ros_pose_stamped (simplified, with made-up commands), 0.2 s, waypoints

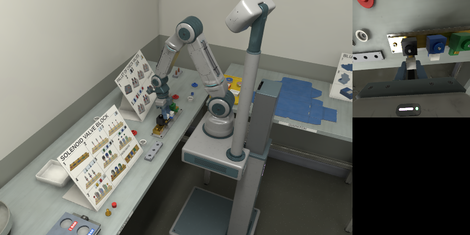R 370 -24 112, -17 0 -99, 2 -100 0, 25. Base. Camera -262 1230 1148, 33 -73 -60, -91 -42 1
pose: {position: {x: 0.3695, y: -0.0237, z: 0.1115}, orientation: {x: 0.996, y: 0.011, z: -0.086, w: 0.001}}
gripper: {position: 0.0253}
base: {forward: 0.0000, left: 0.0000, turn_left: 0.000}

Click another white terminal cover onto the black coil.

pose: {position: {x: 0.3695, y: -0.0235, z: 0.1095}, orientation: {x: 0.996, y: 0.012, z: -0.086, w: 0.001}}
gripper: {position: 0.0133}
